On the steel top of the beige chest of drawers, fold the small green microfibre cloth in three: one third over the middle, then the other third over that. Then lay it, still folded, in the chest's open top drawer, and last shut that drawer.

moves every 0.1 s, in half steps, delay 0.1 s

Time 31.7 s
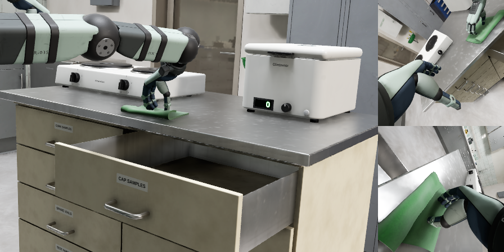C511 R481552564510599514421500561044t512511605i517567605m503567605r490568602e454506491 L404511563500600500439500421080t513510603i518411604m503411605r489410602e324449549

R495508494494518505500e500504500
R495508492491532509500t501501500
R493508493487544513500i501501501
R491508493487548513500
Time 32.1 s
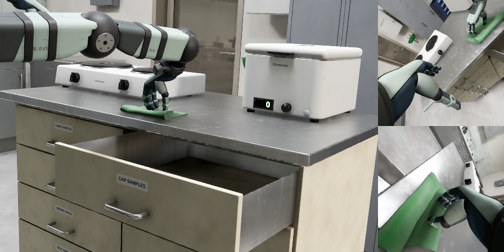C511 R481552563507599508432499574044t512511604i517567605m503568605r490568602e454505490 L404511563500600500439500421080t513510603i518411604m503411605r489410602e325448549

R489508493491546511500t502500500
R491508491493546509500i500502501e462418520
R490506487495552507500e440398525
R492506485496558502500i500503500
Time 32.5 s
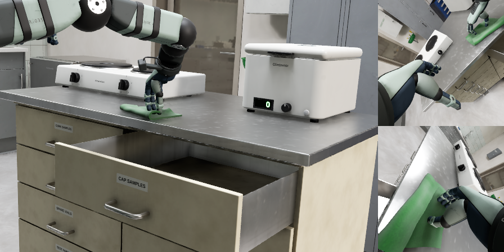C511 R479552562500600501461499592043t512511604i518566606m503568605r490568602e450492493 L404511563500600500439500421080t513510603i518411604m503411605r489410602e325448549

R494506483498564500500i500503500
R494506483498566500500m500500501
R494504483498568498500
R492504483498568498500
